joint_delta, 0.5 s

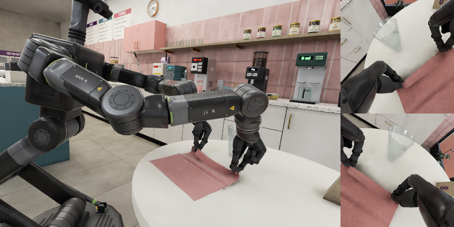R joints 74 26 -36 47 61 -85 -28, 654 -284 33, -27 -5 -96, 77 58 -25, 0, tips 14 43 125, 24 46 124, 6 52 126, -10 43 56, -22 42 51. L joints 88 -8 -86 61 54 -84 96, 566 -133 32, -17 -20 -96, -90 -37 24, 0, tips 15 -40 126, 24 -50 126, 7 -51 126, -11 -43 56, -22 -42 51. Torso joints 191. Camera 425 -795 279, 4 98 -18, 100 -3 7

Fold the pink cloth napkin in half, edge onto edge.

R500491498482495516492500t502515495i497495498m500492496r500500500l501499500 L493501497491494511494500t502479493i497508497m499508495r500500500l501500500
